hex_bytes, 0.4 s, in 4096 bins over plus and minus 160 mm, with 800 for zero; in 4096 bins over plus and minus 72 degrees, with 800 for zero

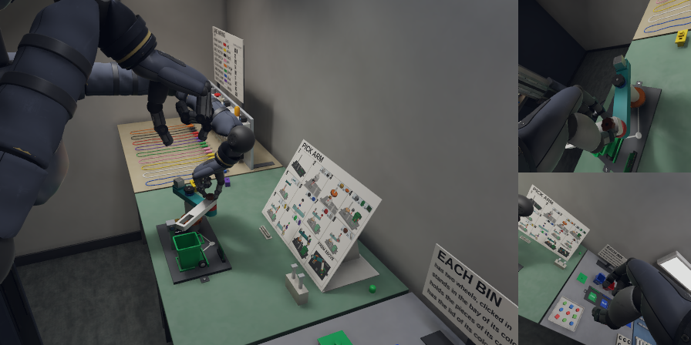R -110 231 561, 0 100 0, 93 0 37, 23, tips 14 21 124, 15 74 125, 6 43 74, -10 40 66, -21 39 59. L -139 599 996, -1 100 -1, 96 0 -29, 9, tips 17 -29 124, 16 -62 125, 7 -45 62, -10 -43 56, -22 -41 51. Base. Camera 788, 1 47 88, 100 -1 0

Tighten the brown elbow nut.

800800800800800800C228008008008008008008008008008008008008008008008028007FB800800800D6880A9278527D86EB851800800800800800800800800800800800800
